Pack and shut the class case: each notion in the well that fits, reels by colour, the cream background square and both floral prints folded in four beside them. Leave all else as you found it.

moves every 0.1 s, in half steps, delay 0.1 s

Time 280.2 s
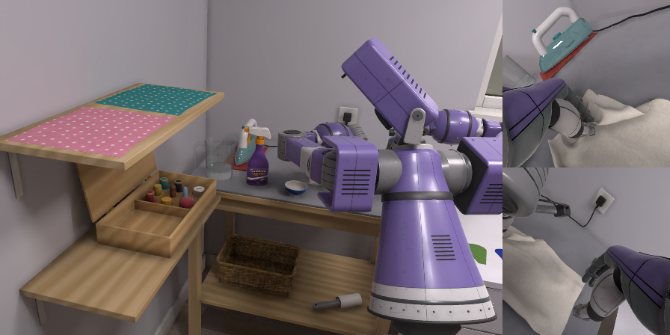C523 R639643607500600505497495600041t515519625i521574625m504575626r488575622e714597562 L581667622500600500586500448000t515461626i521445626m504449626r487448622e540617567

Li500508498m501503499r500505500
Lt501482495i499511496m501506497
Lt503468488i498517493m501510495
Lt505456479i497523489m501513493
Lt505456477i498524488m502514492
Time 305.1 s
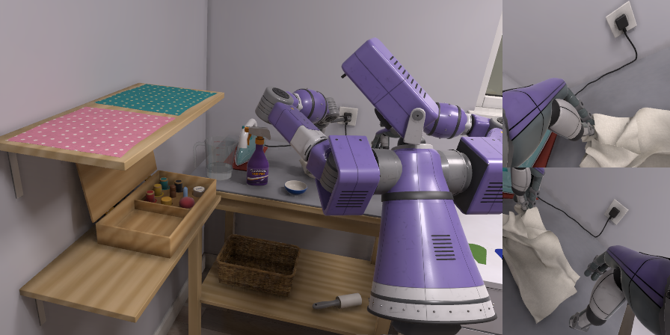C523 R629638612492600500489499599071t515504624i521590625m504590625r488590621e707597568 L572637638498599516516517403000t514461625i521450625m504452625r487454622e522582554

R527490502497504519500 L522432501512508502500
R526492500499504518500 L524434500514508502500
R526492500499504520500 L524432500514508502500
R527492502499504518500 L524434500514510502500e507474491
R525494502497504519500 L524434500512510500500e507476491
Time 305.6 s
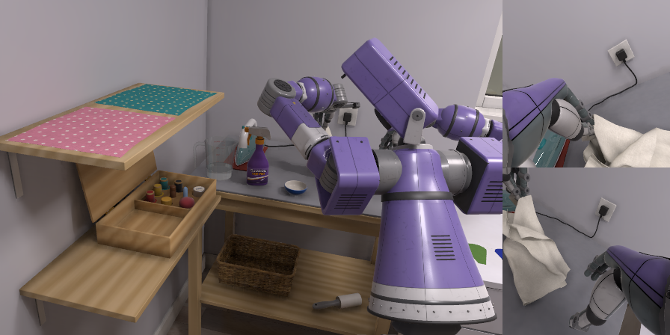C523 R635636612474597499493499600071t515504624i521590625m504590625r488590621e718600559 L578619638498596529509529405000t514461625i521450625m504452625r487454622e523575552

R525496502497504521500 L523432503512508500500e501490496
R525496502499504518500 L521432503514508502500e502496500
R525496504499504518500 L522430501514508502500e502496500
R525498504499504518500 L522430499514508500500e502500502
R527496504499504520500 L518432499512508500500e502498500
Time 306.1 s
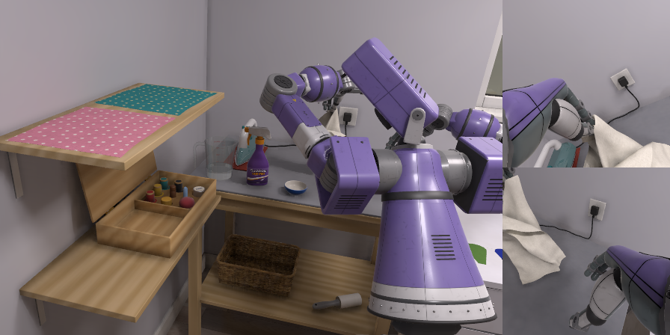C523 R641634613458591498496500600071t515504624i521590625m504590625r488590621e725603550 L584601639500591540501540409000t514461625i521450625m504452625r487454622e524571551

R527498504499506520500 L516432502514508500500
R525498506499506518500 L518432501514508500500e504498501
R521498507501504518500 L518432501514508498500e505500503
R521500507501504520500 L516432502514508498500t506462480
R523502507501506520500 L514430500514508498500
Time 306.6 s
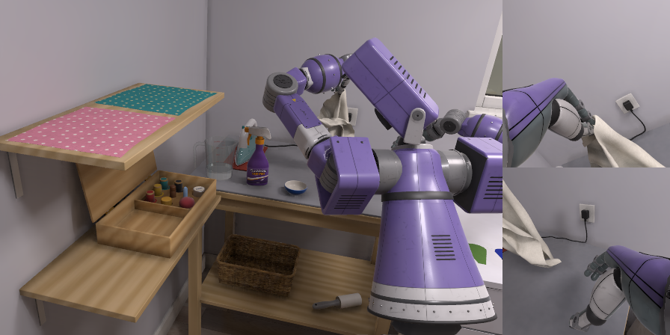C523 R647633615442582500501500600071t515504624i521590625m504590625r488590621e730605541 L589582640504586551495551414000t514461625i521451625m504452625r487454622e525571551

R524500509501506518500 L516430498514508500500e506496501
R520500509500504516500 L512438498512508500500e507502505
R515502508500502514500 L508450501510506499500
R511502504499502510500 L506464501508506499500
R508500503501502506500 L504474499506504499500
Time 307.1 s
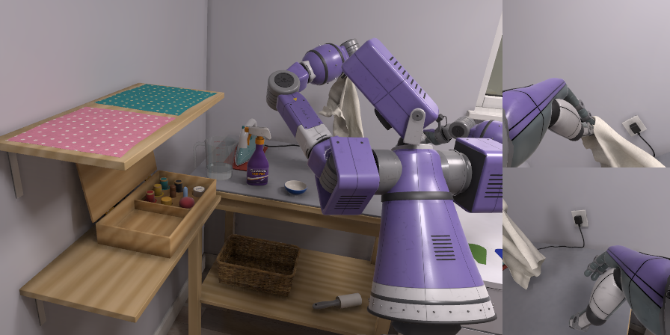C523 R651633617431572503504500600071t515504624i521590625m504590625r488590621e733607534 L592566640508580560490560421000t514461625i521451625m504452625r487454622e527569551

R504500501501502504500 L502484500
hold
hold
hold
hold
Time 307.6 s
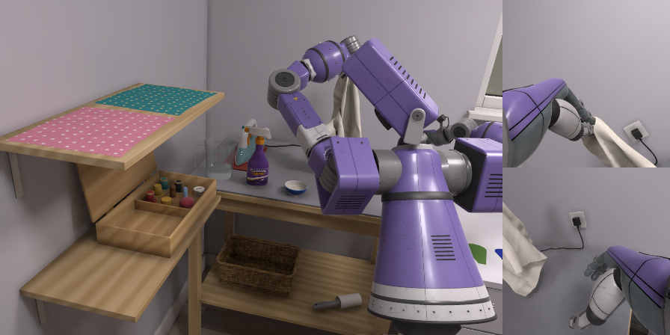C523 R652633617429570504505500600071t515504624i521590625m504590625r488590621e734607533 L593563640509579561489562422000t514461625i521451625m504452625r487454622e528568551

hold
hold
hold
hold
hold
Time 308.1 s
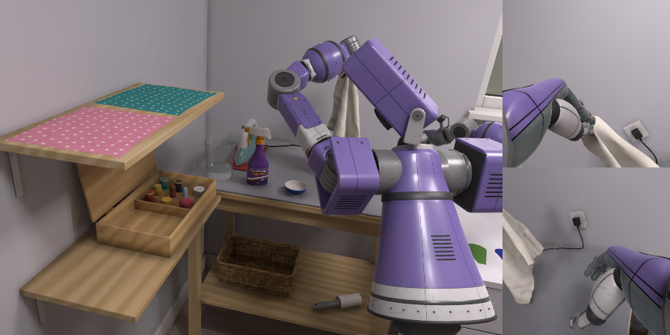C523 R652633617429571504505500600071t515504624i521590625m504590625r488590621e734607533 L593563640509579561489562422000t514461625i521451625m504452625r487454622e528568551

hold
hold
hold
hold
hold
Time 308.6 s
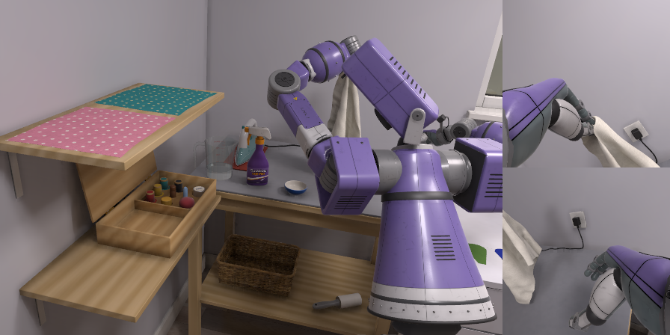C523 R652633617429571504505500600071t515504624i521590625m504590625r488590621e734607533 L593563640509579561489562422000t514461625i521451625m504452625r487454622e527568551

hold
hold
hold
hold
hold
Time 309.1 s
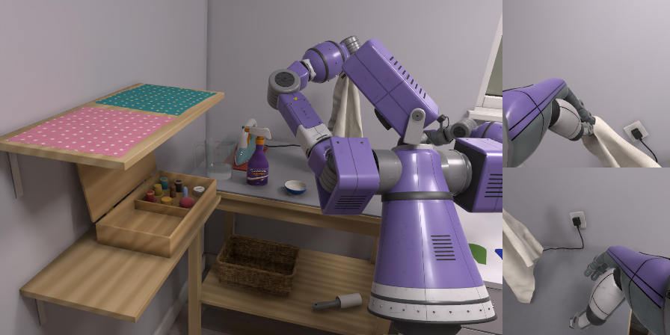C523 R652633617429571504505500600071t515504624i521590625m504590625r488590621e734607533 L593563640509579561489562422000t514461625i521451625m504452625r487454622e527568551

hold
hold
hold
hold
hold
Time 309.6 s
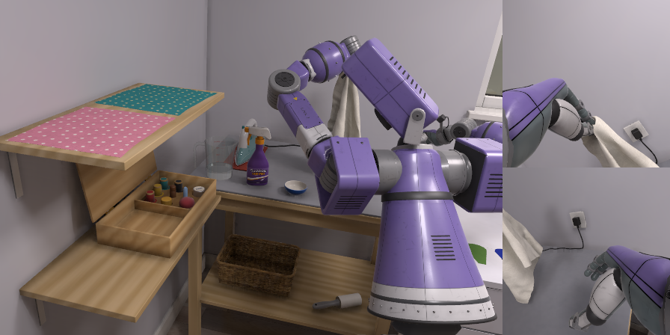C523 R652633617429571504505500600071t515504624i521590625m504590625r488590621e734607533 L593563640509579561489562422000t514461625i521451625m504452625r487454622e527568551

hold
hold
hold
hold
hold
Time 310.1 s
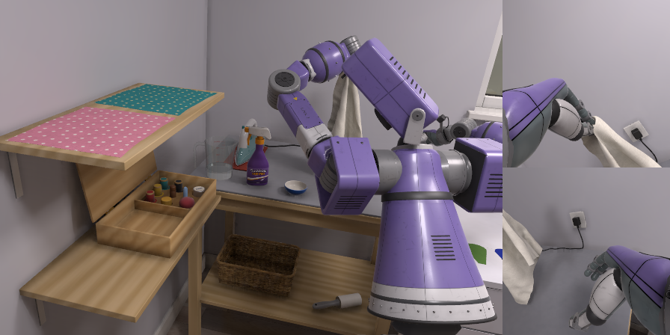C523 R652633617429571504505500600071t515504624i521590625m504590625r488590621e734607533 L593563640509579561489562422000t514461625i521451625m504452625r487454622e528568551

hold
hold
hold
hold
hold
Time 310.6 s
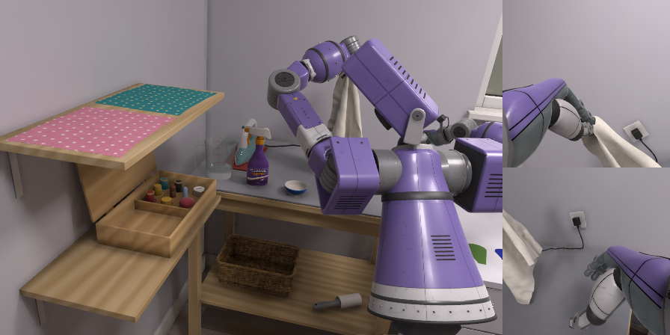C523 R652633617429571504505500600071t515504624i521590625m504590625r488590621e734607533 L593563640509579561489562422000t514461625i521451625m504452625r487454622e528568551

hold
hold
hold
hold
R494498501500504500500t500503500i500497500m500498500r500497500
R486494504500508502500t500505500i500495500m500495500r500495500
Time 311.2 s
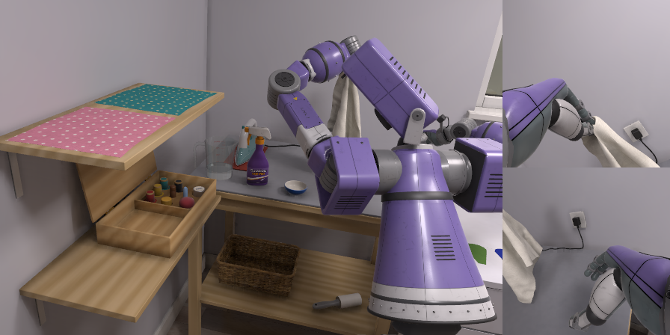C523 R652633617429571504506500600071t515504624i521590625m504590625r488590621e734607533 L593563640509579561489562422000t514461625i521451625m504452625r487454622e527568551

R477490505498514502500t500505500i500495500
R467490507499518504500t500505500m500499500
R459486508501524504500t501515499i500492500m500496500
R457484508501526506500t500504500i500497500m500499500
R455482511501528506500t500497500i500501500e476492546
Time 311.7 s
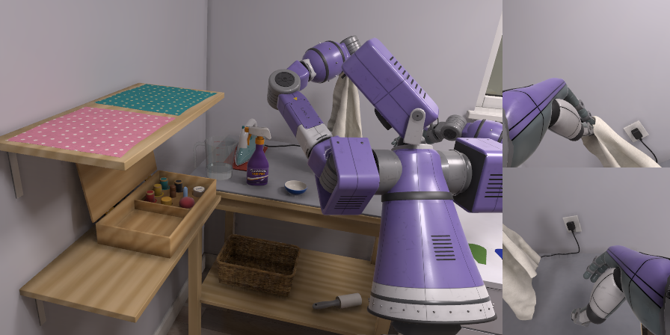C523 R644630619429569515522501598052t515516624i521581625m504584625r488585621e731607539 L593563640509579561489562422000t514461625i521451625m504452625r487454622e528568551

R453484511499528506500
R453482511499528506500
R451484511499528506500
R451482511501528506500
R453482509501528506500
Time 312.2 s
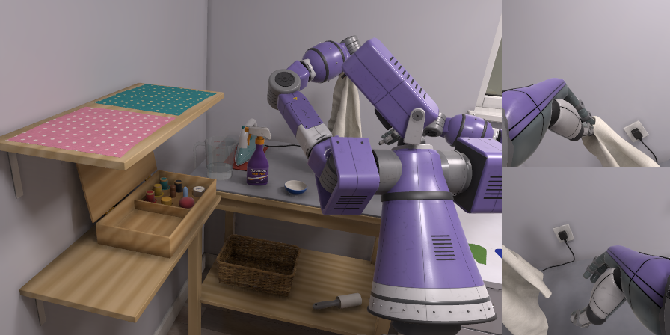C523 R632625623431565533546503589060t515510624i521584625m504585625r488585621e723606553 L593563640509579561489562422000t514461625i521451625m504452625r487454622e528568551

R459484508501524506500
R469488507501518504500
R479492505500514502500 L500500500
R486494502500510502500
R492496501
